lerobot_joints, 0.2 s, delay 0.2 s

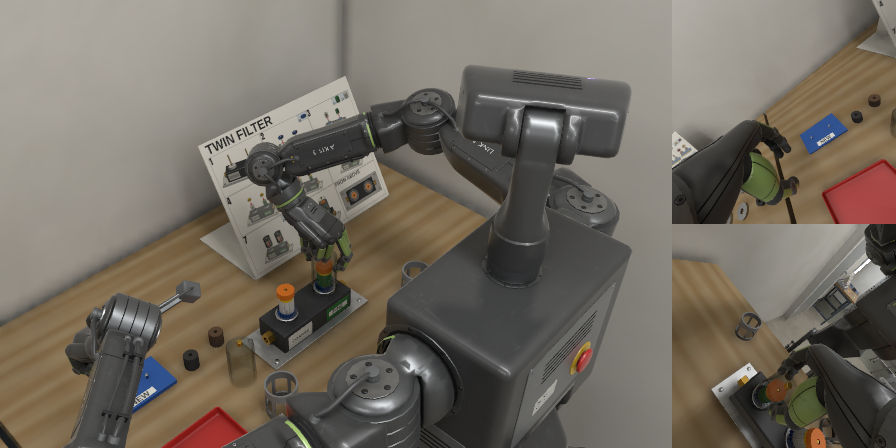R joints 95 15 -112 66 -59 105 29, 461 -132 954, 0 0 -100, -94 -33 0, 43, tips 15 18 125, 24 76 126, 6 75 125, -10 43 56, -22 41 51. L joints 84 79 -83 126 62 -67 51, 443 317 1023, 0 0 -100, -100 1 0, 35, tips 15 -22 124, 24 -72 125, 7 -72 126, -10 -40 66, -21 -39 60. Torso joints 455. Base. Camera -261 610 1862, 53 -57 -62, -73 -69 1
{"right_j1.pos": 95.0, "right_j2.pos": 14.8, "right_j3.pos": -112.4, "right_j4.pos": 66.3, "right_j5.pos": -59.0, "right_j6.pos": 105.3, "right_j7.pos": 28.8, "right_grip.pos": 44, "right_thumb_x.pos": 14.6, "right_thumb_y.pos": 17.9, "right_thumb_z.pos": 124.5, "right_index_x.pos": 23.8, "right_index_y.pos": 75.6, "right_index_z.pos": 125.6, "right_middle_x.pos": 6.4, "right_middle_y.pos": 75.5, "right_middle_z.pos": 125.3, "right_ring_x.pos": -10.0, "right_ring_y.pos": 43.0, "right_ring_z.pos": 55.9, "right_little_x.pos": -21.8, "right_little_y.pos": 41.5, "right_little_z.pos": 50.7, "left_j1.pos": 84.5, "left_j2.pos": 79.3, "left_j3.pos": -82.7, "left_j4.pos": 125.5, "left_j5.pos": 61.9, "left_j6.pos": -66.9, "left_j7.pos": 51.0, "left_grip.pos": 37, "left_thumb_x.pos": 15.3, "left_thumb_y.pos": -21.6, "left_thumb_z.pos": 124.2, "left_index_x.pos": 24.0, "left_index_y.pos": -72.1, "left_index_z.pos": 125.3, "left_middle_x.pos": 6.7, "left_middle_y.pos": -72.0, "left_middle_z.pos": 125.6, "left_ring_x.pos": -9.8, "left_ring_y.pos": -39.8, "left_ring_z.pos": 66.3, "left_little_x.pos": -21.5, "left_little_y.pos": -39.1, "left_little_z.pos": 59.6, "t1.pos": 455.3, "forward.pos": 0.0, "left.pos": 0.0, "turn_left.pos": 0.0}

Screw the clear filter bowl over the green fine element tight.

{"right_j1.pos": 94.6, "right_j2.pos": 26.5, "right_j3.pos": -111.1, "right_j4.pos": 70.3, "right_j5.pos": -44.5, "right_j6.pos": 87.3, "right_j7.pos": 66.0, "right_grip.pos": 29, "right_thumb_x.pos": 16.6, "right_thumb_y.pos": 30.9, "right_thumb_z.pos": 122.5, "right_index_x.pos": 22.8, "right_index_y.pos": 68.6, "right_index_z.pos": 124.5, "right_middle_x.pos": 6.1, "right_middle_y.pos": 68.5, "right_middle_z.pos": 123.5, "right_ring_x.pos": -10.1, "right_ring_y.pos": 43.3, "right_ring_z.pos": 55.7, "right_little_x.pos": -21.3, "right_little_y.pos": 41.0, "right_little_z.pos": 51.4, "left_j1.pos": 84.5, "left_j2.pos": 79.4, "left_j3.pos": -82.7, "left_j4.pos": 125.4, "left_j5.pos": 62.1, "left_j6.pos": -66.9, "left_j7.pos": 50.8, "left_grip.pos": 37, "left_thumb_x.pos": 15.5, "left_thumb_y.pos": -21.2, "left_thumb_z.pos": 124.2, "left_index_x.pos": 23.9, "left_index_y.pos": -72.3, "left_index_z.pos": 124.9, "left_middle_x.pos": 6.7, "left_middle_y.pos": -72.1, "left_middle_z.pos": 125.6, "left_ring_x.pos": -9.8, "left_ring_y.pos": -39.8, "left_ring_z.pos": 66.5, "left_little_x.pos": -21.0, "left_little_y.pos": -39.3, "left_little_z.pos": 58.9, "t1.pos": 454.9, "forward.pos": 0.0, "left.pos": 0.0, "turn_left.pos": 0.0}
